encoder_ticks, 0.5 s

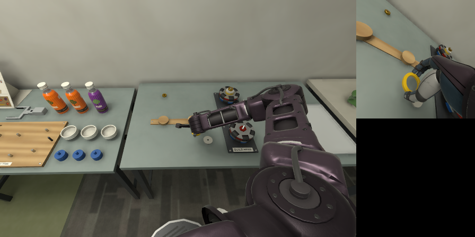R joints 67 63 -109 105 26 -68 118, 447 -341 75, 0 0 -100, 69 -73 0, 44, tips 12 10 104, 20 67 105, 5 68 105, -9 35 48, -18 35 43. Torso joints 753. Base. Head -31 50. Camera 117 -43 690, 55 -33 -77, -51 -86 0
2810,2760,806,3238,2344,1277,3387,44,12,10,104,20,67,105,5,68,105,-9,35,48,-18,35,43,753,0,0,2048,1698,2618

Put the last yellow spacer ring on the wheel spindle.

2864,2881,844,3169,2485,1254,3364,30,13,18,104,19,62,105,5,64,104,-9,35,48,-18,35,43,754,0,0,2048,1698,2618
